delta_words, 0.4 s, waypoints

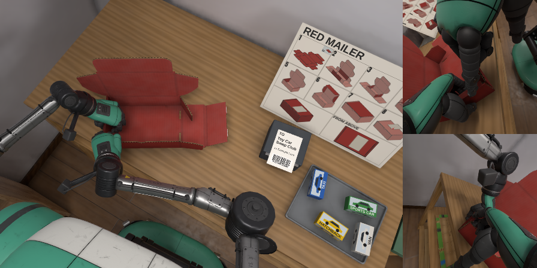R -258 886 263, -5 99 12, -33 -13 93, 74, tips 15 -12 123, 16 111 122, 6 44 74, -10 40 67, -22 39 60. L -274 945 361, -18 98 0, -98 -18 -2, 3, tips 16 -36 123, 21 -54 123, 4 -55 123, -12 -56 120, -27 -55 108. Base. Camera 960, 1 94 34, 100 -2 0

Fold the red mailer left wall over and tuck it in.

R up 10 away 5 cw 2 tipleft 2 close 15t500510501i499486504m500500500r500500500l500500500 L left 3 down 12 tipnear 1 close 3t505465481i499515493m500507498r500502499l500500500 B500500500
